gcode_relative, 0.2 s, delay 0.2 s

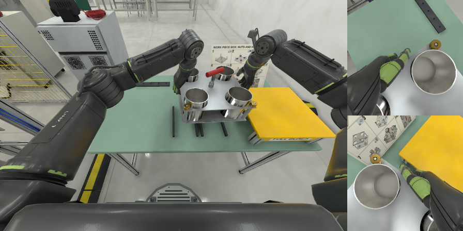R 590 -279 223, 17 60 -78, 22 -80 -56, 0, tips 64 96 80, 23 81 105, 4 84 111, -13 79 106, -32 69 91. L 577 -82 226, 26 -57 -78, -10 -82 57, 0, tips 64 -96 80, 24 -81 105, 5 -84 111, -13 -79 106, -31 -69 91. Base. Head 0 52. Camera 108 -4 584, 61 0 -79, 0 -100 0

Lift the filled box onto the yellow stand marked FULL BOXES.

T1 G91 G1 X-0.2 Y-0.4 Z-0.6
T2 G91 G1 X-0.5 Y-1.0 Z-0.4
T2 M100 (little) 0.0 -0.9 0.5
